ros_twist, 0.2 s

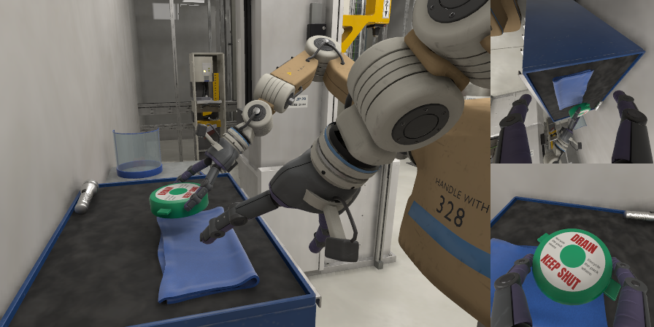R 517 -359 90, 76 11 -64, 14 -99 0, 116, tips 0 -67 147, 0 66 147. L 438 -4 149, 27 -57 -78, 96 9 28, 126, tips 0 74 146, 0 -74 146. Camera 556 364 355, -23 -93 -27, -97 24 -1

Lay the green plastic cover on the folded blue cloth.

right_twist: {linear: {x: -0.038, y: 0.120, z: -0.016}, angular: {x: 0.00, y: 0.00, z: 0.18}}
right_gripper: {position: 0.101}
right_thumb: {thumb_x: 0.000, thumb_y: 0.000, thumb_z: 0.000}
right_index: {index_x: 0.000, index_y: 0.000, index_z: 0.000}
left_twist: {linear: {x: 0.000, y: 0.000, z: 0.000}, angular: {x: 0.00, y: 0.00, z: 0.00}}
left_gripper: {position: 0.126}
left_thumb: {thumb_x: 0.000, thumb_y: 0.000, thumb_z: 0.000}
left_index: {index_x: 0.000, index_y: 0.000, index_z: 0.000}
